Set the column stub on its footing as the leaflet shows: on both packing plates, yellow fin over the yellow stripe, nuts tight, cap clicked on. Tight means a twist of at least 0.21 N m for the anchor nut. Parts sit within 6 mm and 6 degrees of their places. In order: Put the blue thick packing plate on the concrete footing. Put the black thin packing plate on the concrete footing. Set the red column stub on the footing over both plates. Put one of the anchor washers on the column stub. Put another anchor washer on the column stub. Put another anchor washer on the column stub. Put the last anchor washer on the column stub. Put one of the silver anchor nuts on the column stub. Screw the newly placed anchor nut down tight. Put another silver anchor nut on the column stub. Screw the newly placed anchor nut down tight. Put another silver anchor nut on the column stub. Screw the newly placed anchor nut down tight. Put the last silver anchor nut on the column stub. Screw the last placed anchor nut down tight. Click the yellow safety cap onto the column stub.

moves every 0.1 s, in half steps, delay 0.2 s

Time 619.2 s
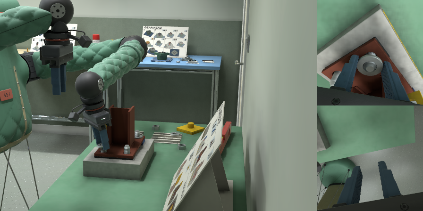C514 R434569555501600500486500401028e320561531 L456630616517598512445500583039e472560734

hold
L496500502
hold
hold
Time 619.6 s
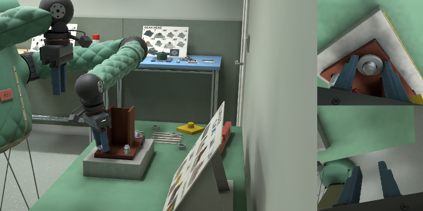C514 R434569555501600500486500401028e320561531 L456631616517598512445500583039e472561734

hold
L496500502
L496500502500500500515
L496500502500500500513
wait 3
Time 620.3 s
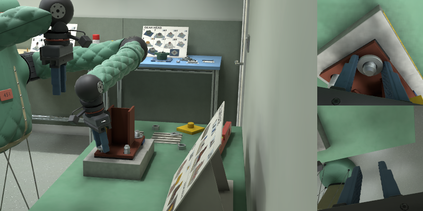C514 R434569555501600500486500401028e320561531 L456631616518598512445500583040e472561733

hold
L499492503
L499486503
L498478501
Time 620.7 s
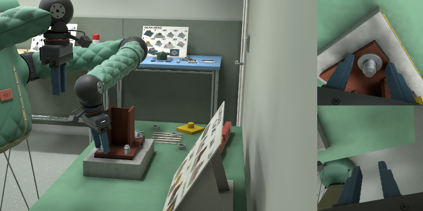C514 R434569555501600500486500401028e320561531 L456632616517598512445500583052e472561733

L496472502
L496460500
L497450499
L497442499
